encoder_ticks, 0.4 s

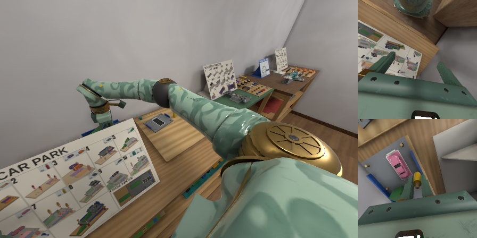R joints 99 22 -93 53 -123 106 112, 643 -215 141, -1 -1 -100, -91 42 1, 19. L joints 124 40 -97 124 143 -105 115, 387 139 263, -1 0 -100, -1 100 0, 110. Torso joints 276. Base. Head -54 39. Camera 143 -69 543, 46 -63 -62, -81 -59 0
3170,2302,995,2647,649,3256,3318,19,3461,2504,940,3454,3680,854,3360,110,276,0,0,2048,1434,2486

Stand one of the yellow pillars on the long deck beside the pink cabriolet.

3153,2264,997,2594,647,3232,3306,0,3461,2504,941,3454,3679,854,3360,110,276,0,0,2048,1435,2486
